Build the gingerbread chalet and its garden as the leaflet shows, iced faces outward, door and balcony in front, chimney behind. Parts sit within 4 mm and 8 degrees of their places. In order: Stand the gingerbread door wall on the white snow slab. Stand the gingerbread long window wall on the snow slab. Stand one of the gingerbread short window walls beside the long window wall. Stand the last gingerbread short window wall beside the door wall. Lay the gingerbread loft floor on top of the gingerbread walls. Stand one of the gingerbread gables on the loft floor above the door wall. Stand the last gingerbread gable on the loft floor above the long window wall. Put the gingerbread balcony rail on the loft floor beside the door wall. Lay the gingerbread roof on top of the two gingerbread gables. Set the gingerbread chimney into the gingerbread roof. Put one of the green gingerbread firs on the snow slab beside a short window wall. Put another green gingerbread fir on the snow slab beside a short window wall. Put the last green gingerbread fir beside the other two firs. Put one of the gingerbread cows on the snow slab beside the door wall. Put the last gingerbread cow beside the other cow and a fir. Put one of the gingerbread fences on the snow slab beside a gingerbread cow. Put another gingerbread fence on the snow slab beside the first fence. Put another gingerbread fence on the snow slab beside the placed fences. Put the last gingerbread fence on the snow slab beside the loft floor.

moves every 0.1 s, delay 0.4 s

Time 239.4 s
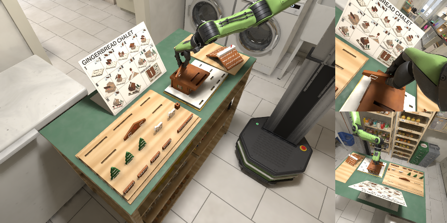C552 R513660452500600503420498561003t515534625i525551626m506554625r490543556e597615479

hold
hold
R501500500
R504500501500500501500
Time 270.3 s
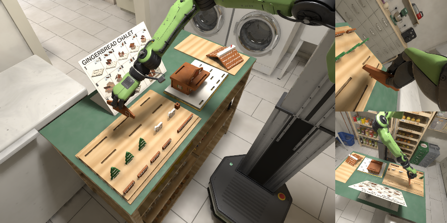C552 R451660388457590508443480420004t515535625i524553626m506555625r490543556e528575439

R497502501497518502500
R497501501497517501500
R497501501498517501500t502510497i498491497m500497499
R497501501498518501500
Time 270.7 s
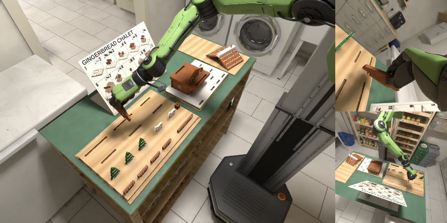C552 R449662389457589516425475439004t515535625i524553626m506555625r490543556e532584440

R497500501498518500500
R498498501498518500500
R498498501498518499500
R498499501497518499500
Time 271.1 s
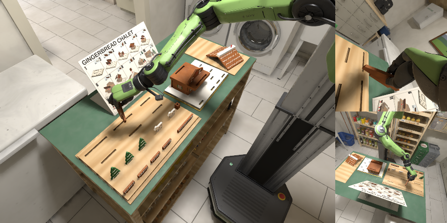C552 R448662389461589523412471461003t515535625i524552626m506555626r490543556e534592438

R499499502497517498500
R500498502498517498500
R500498501498518497500
R501499501498518497500
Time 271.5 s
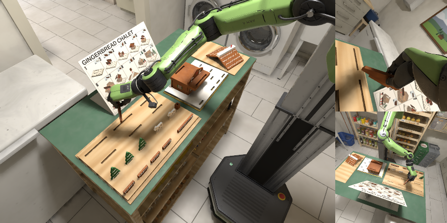C552 R447662390468590529405471487003t514535625i524552626m506555626r490543556e536601432

R502499501498517497500
R503498501498517496500
R504499501498517496500
R504499501498517496500
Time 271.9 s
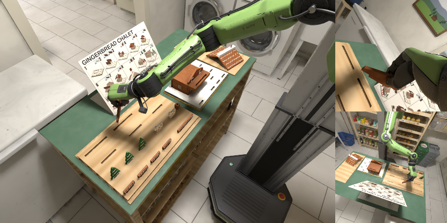C552 R446662391480592533404475514003t514535625i524552626m506555626r490543556e535607425

R504498501498517495500
R505497500498517495500
R507498500498517494500
R508498500499516494500
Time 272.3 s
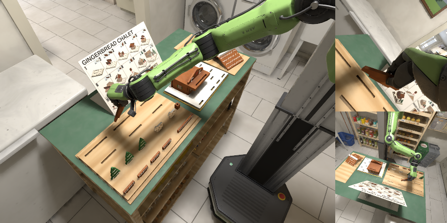C552 R448662391494594533410481538003t514535625i524552626m506555626r490543556e533611416

R505498499499510496500
R502498500
hold
hold
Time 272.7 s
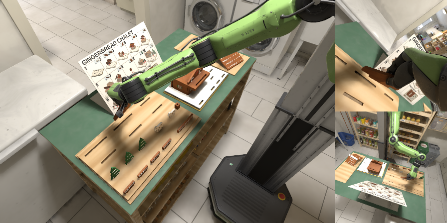C552 R450662392510595530421489561003t514535625i524552626m506555626r490543556e529612407

hold
B495500500
B486500500
B476500500
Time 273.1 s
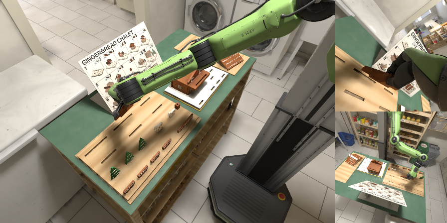C552 R451661391514595529425491565003t514535625i524552626m506555626r490543556e528612404

R503498503 B466500500
B457500500
B449500500
B443500500
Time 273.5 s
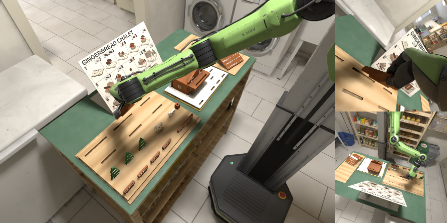C552 R452662394514595529425491565003t514535625i524552626m506555626r490543556e530612406

B438500500
B434500500
B431500500
B430500500
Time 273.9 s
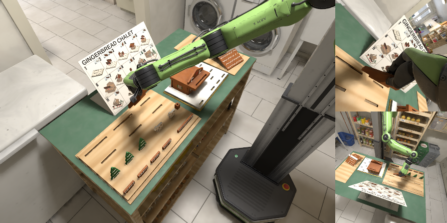C552 R465661409514595529425491565003t514535625i524552626m506555626r490543556e541612420

B432500501
B434500501
B438500500
B443500500
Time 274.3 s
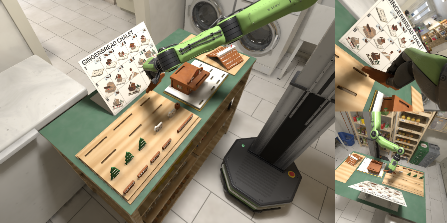C552 R483661432513595529425491565003t514535625i524552626m506555626r490543556e558612442

B450500500
B458500500
B467500500
Rt504510497m500496498 B476500500
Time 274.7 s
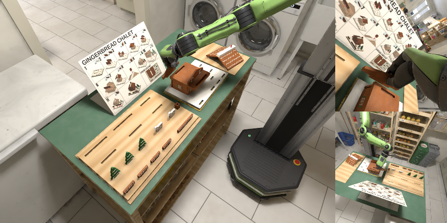C552 R500661454513595529424491565003t514535625i524552626m506555626r490543556e576612464

B486500500
hold
hold
hold
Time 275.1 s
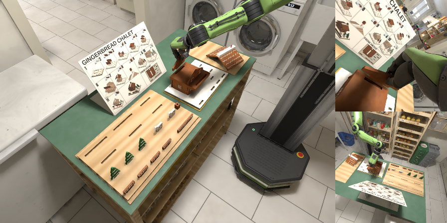C552 R511661467513595529424491565003t514535625i524552626m506555626r490543556e587612478

hold
hold
R501498501
R499496500500501500500
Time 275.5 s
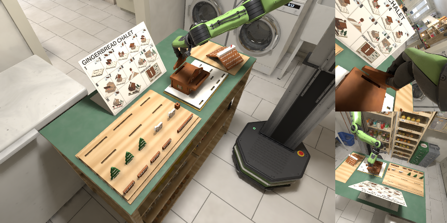C552 R512661468513595529424491565003t515535625i524552626m506555625r490543556e589612481

R498494500
R498494500500502501500
R499493500500502501500
R499492501500502500500
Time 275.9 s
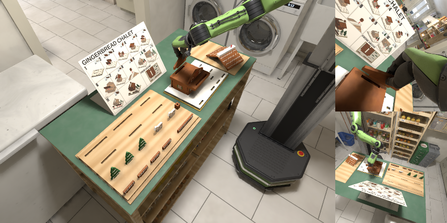C552 R512661468513595529425491565003t515535625i524552626m506555625r490543556e589612481

R499493501
R500496501500501500500
R500498500
hold
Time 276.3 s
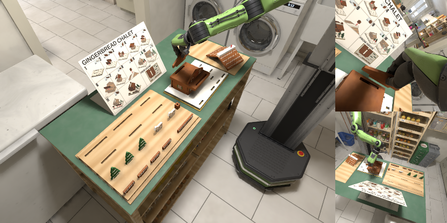C552 R511658468513595528426490567003t515535625i524552626m506555625r490543556e588611481

hold
R501500500
R501505500e500505500
R500513500e500513500
R500521500e500520500
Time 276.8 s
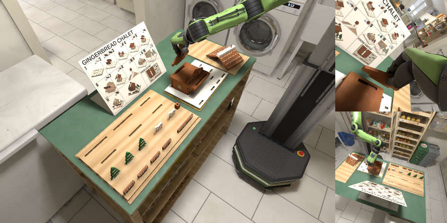C552 R511657469514595529427490568003t515535625i524552626m506555625r490543556e588610481

R500524499e500522500
R500522499e500522500
R500516500e499520501
R500507500e499511501
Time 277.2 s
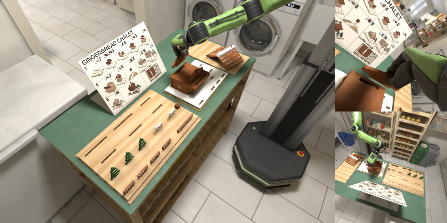C552 R511661469514595528427490568003t515535625i524552626m506555625r490543556e588612481

hold
hold
R501500500
hold
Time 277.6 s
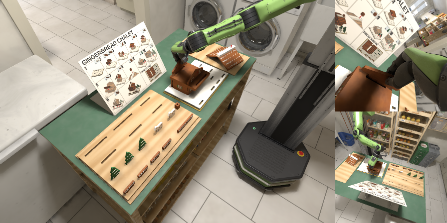C552 R511669469514595529427490568003t515535625i524552626m506555625r490543556e588621481

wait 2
R501500500500500501500
R501500499
R500501499500500501500
R500501499499500501500
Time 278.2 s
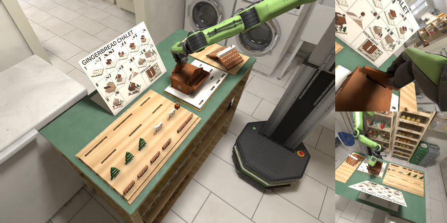C552 R511669469514595528427490568003t515535625i524552626m506555625r490543556e588622481

R501501499
hold
hold
hold
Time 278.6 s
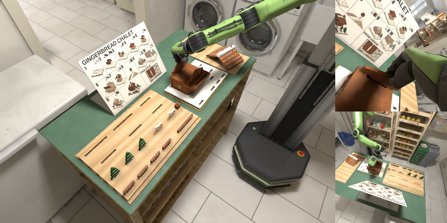C552 R511669469513595528427490568003t515535625i524552626m506555625r490543556e588622481

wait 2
R500501500
R500502500e500504500
R500503500e500505500
R500503500e500505501
R500504500e500505500
R501504500e500506500
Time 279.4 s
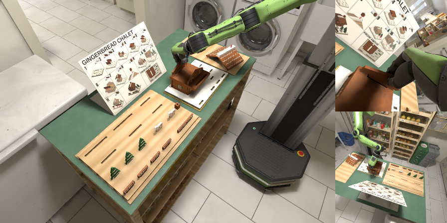C552 R511670468512595528427489568003t515535625i524552626m506555625r490543556e588623481

R501504500e500505500
R500504500e500505500
R500504500e500505500
R500503499e500504500
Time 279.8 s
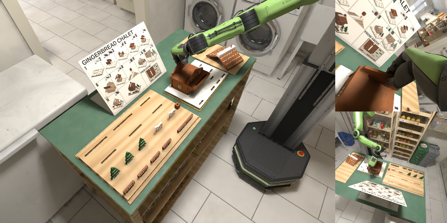C552 R511671468512595528427489568003t515535625i524552626m506555625r490543556e588624481

R501502500e500503500
R501503500t502510497m500498499e500503501
R500500500
hold
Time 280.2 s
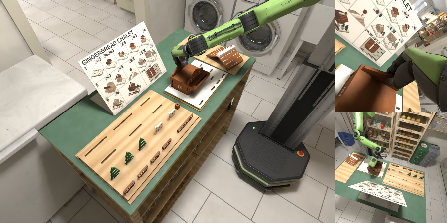C552 R511673468512595528427489568003t515535625i524552626m506555625r490543556e588626481

hold
R500500500
hold
Rt502506498i499496498m500498499
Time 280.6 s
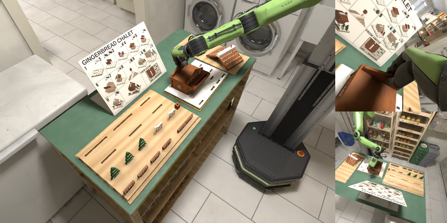C552 R511673468512595528427489568003t515535625i524552626m506555625r490543556e588627481

Rt500501500i500499500m500499500
Rt500499500i500501500m500502500
Rt500497500i500503500m500503500
Rt500496500i500505500m500504500
Rt501494499i500512499m500507500r500499502
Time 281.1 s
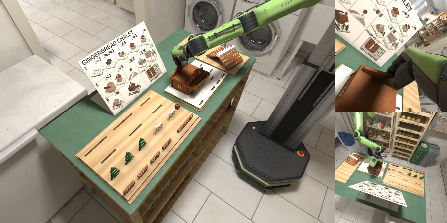C552 R511673468512595528427489568004t514534624i524552626m506555625r490543556e588627481

Rt501486499i501522499m500514500r500498506
Rt501488500i500520498m500514500r500497507
Rt500493500i500513499m500510500r500498506
Rt500499500r500499504
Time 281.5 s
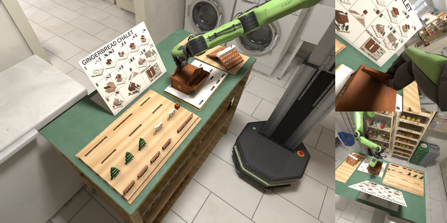C552 R511673468512595528427489568010t514530625i524553626m506559625r490543556e588627481

Rt500501500r500500503
hold
hold
hold
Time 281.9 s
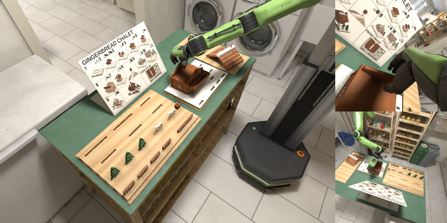C552 R511673468512595528427489568040t515519624i524574625m506573625r490540563e588627481

R500498500e500497500
R500492500e500491500
R501484500e500484500
R501477500e500479501
R501472500e499476501
R500472500e499476501
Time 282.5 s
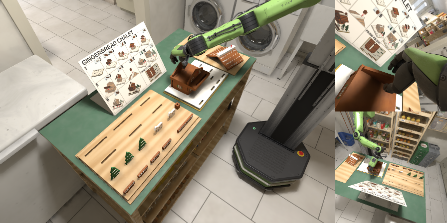C552 R511673468512595528427490568040t515519624i524574625m506574625r490540566e588626481

R500475500e500477500
R500479501e500478500
R501485501e501481500
hold
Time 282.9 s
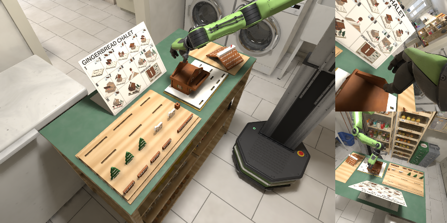C552 R511662468512595528427489568040t515519624i524574625m506574625r490540566e588618481

hold
hold
R499499499
hold
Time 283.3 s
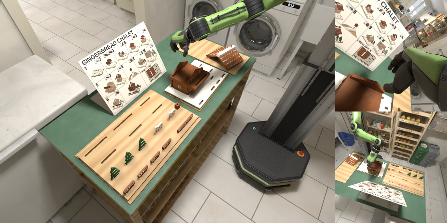C552 R511655468512595528427489568040t515519624i524574625m506574625r490540566e588608481

R501499499
R504500496499500501500
R507501491498500503500
R510502485497500504500
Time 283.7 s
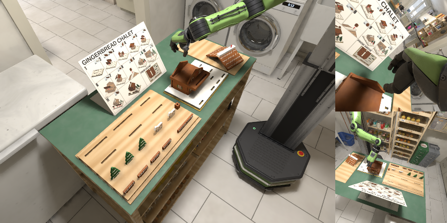C552 R511655468512595528427490568040t515519624i524574625m506574625r490540566e588608481

R514503480496500505500
R520504476494499506500
R524504474493498506500
R528504473492498506500
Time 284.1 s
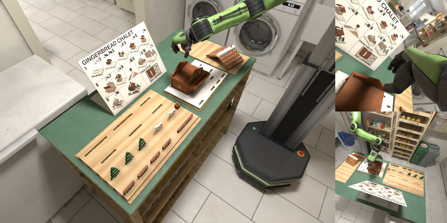C552 R513655465510596526428489568040t515519624i524574625m506574625r490540566e589609482

R531504474492498505500
R533503476492497504500
R534501477492496504500
R534501479491496504500
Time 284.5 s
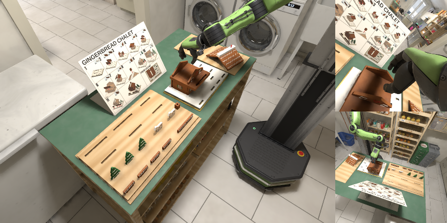C552 R521656455500598517427488568040t515520624i524574625m506574625r490540566e594613484

R535501481491496503500
R531500484491496502500
R526500487492497502500
R519500490494498501500
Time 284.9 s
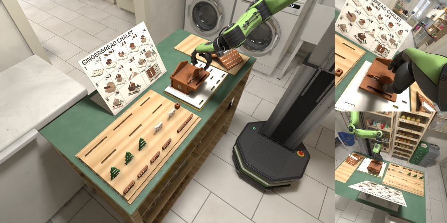C552 R536657445493600505425491565040t515519624i524574625m506574625r490540566e602617489

R514500492496498500500
R507500495498499500500
hold
R500500499
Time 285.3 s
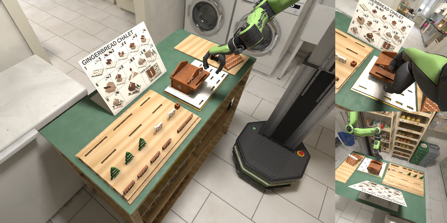C552 R548657439489599492422496562040t515519624i524574625m506574625r490540566e609620495

R500500499500500500500
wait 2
B504500500
B514500500
B528500500
